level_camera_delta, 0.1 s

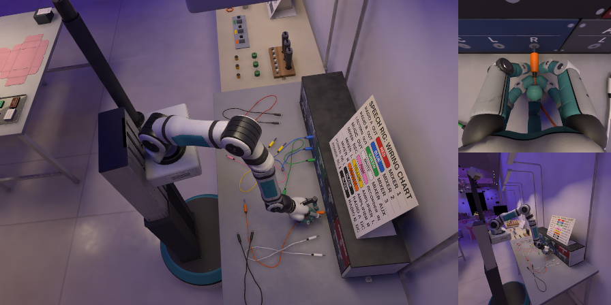R 193 1337 505, 67 74 5, -56 54 -62, 20, tips 0 -25 147, 24 -8 147, 6 6 143, 12 -17 93, -7 -3 143. Base. Camera 2225, -11 84 53, 99 13 0

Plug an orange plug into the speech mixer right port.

R510496501500500500485t500500500i500500501m493492493r500500500l510505492
